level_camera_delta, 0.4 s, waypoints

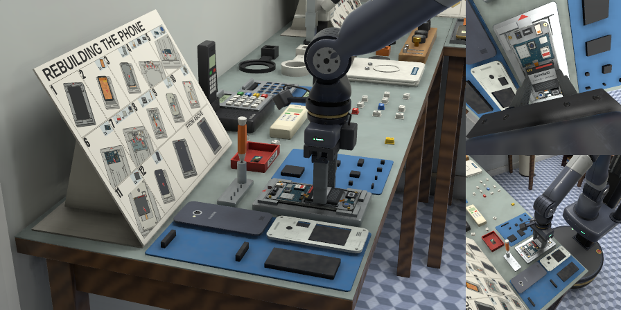R 141 506 1039, 0 100 0, 35 0 94, 51. Base. Camera 537, -1 39 92, 100 2 0

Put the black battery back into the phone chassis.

R501499500500500500515 B500500500
